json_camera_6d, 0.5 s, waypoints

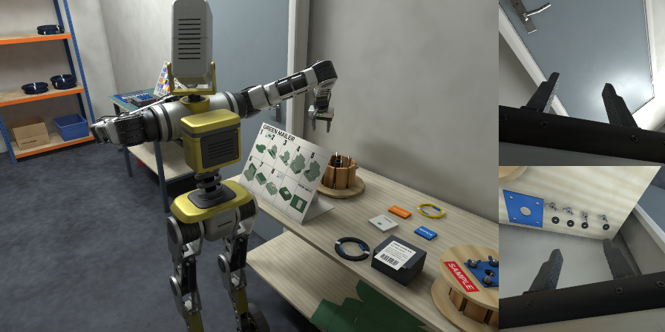R 351 -182 1716, 15 68 71, -92 -17 35, 59. L -218 -345 1597, 44 -42 79, -75 -66 7, 62. Base. Camera 1620, -2 -89 -46
{"right": {"position": [0.351, -0.182, 1.716], "rotation": [-0.364, 0.709, -0.604, -0.919, -0.170, 0.355], "gripper": 0.059}, "left": {"position": [-0.218, -0.345, 1.597], "rotation": [-0.494, 0.623, 0.607, -0.748, -0.660, 0.070], "gripper": 0.062}, "base": [0.000, 0.000, 0.000]}

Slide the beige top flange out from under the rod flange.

{"right": {"position": [0.353, -0.187, 1.710], "rotation": [-0.274, 0.692, -0.668, -0.955, -0.114, 0.273], "gripper": 0.063}, "left": {"position": [-0.218, -0.345, 1.597], "rotation": [-0.494, 0.623, 0.607, -0.748, -0.660, 0.069], "gripper": 0.062}, "base": [0.000, 0.000, 0.000]}
